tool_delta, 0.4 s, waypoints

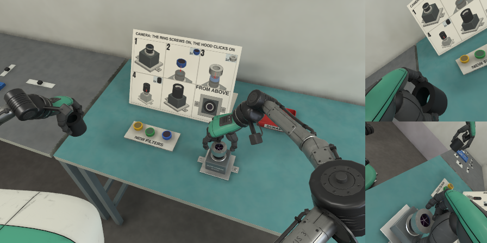R 71 730 500, 0 100 0, -99 0 11, 44, tips 16 6 125, 15 87 125, 6 44 74, -10 40 65, -21 39 59. L -392 664 569, 0 100 0, -18 0 -98, 49, tips 15 -13 124, 24 -78 125, 6 -76 125, -10 -43 56, -22 -42 51. Camera 1636, -5 77 64, 100 6 0

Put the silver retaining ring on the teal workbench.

R500501502500500575501t500499500i500500500m500500500r500500501l500500500 L500500500500500500485t504458487i497522495m500519494r500501500l500500500
